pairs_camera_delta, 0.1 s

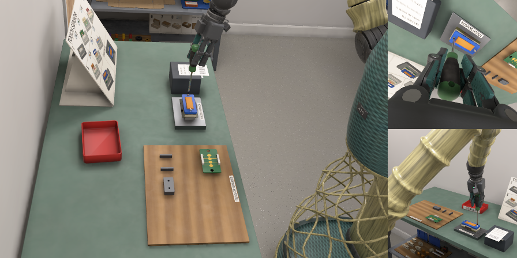R 12 -246 1647, -37 78 50, 35 61 -71, 30. Base. Camera 1066, 10 -77 -63

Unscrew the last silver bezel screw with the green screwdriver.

position x=-4 y=+0 z=+9 rotation rx=+2.5 ry=-14.9 rz=-13.1 grip=-10 | base forward=+0 left=+0 turn_left=+0.0
